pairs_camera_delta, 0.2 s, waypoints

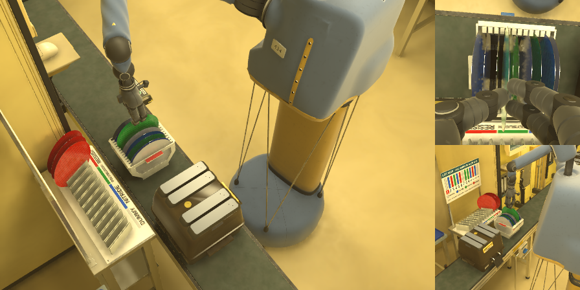R -325 -109 1901, 2 60 80, 60 64 -49, 0, tips 0 -9 176, 15 8 177, -15 8 178. Base. Camera 1811, 2 -55 -84

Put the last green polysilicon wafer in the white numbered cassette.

position x=-1 y=+13 z=+19 rotation rx=-0.6 ry=+0.3 rz=-0.2 thumb thumb_x=+0 thumb_y=+15 thumb_z=-7 index index_x=+0 index_y=-13 index_z=-6 middle middle_x=+0 middle_y=-12 middle_z=-6 | base forward=+0 left=+0 turn_left=+0.0
